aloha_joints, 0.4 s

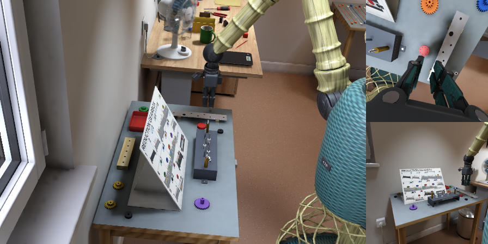R joints 165 20 -30 124 -15 -35 -8, 500 -524 133, 0 1 -100, -22 -97 -1, 26. Torso joints 453. Camera 1021 1069 1123, -21 -81 -55, -98 21 7
[2.885, 0.342, -0.515, 2.166, -0.265, -0.606, -0.145, 0.23, 0.453]

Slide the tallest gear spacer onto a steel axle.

[2.874, 0.471, -0.636, 2.094, -0.366, -0.582, -0.235, 0.23, 0.453]
